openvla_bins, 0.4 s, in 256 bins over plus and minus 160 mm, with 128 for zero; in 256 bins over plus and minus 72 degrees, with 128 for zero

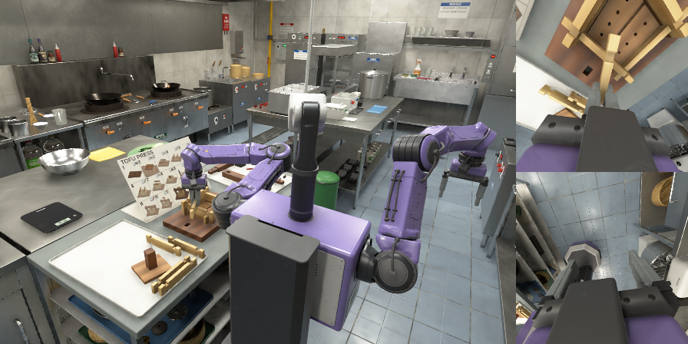R 670 83 1071, -2 91 42, 85 23 -47, 94. L -257 125 1325, -3 91 41, 100 3 -1, 11. Base. Camera 805, 2 -91 -42

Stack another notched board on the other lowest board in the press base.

128 128 128 128 128 128 255 161 117 153 127 153 140 1 128 128 128
